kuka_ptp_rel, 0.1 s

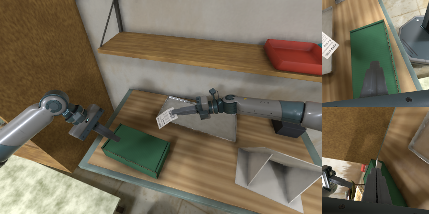R joints 72 48 -101 96 -18 28 -17, 612 -70 1005, 12 93 -35, 9 -36 -93, 0. L joints 32 52 -33 126 88 -84 -64, 458 189 1011, -2 -57 -82, -88 40 -26, 0. Torso joints 815. Base. Head 0 46. Camera 136 -1 1541, 69 0 -72, 0 -100 0

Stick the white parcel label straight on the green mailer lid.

R: PTP_REL {A1 -0.02, A2 -1.73, A3 -0.11, A4 -0.69, A5 -0.43, A6 2.07, A7 -0.23}
R: GRIP(0.0)
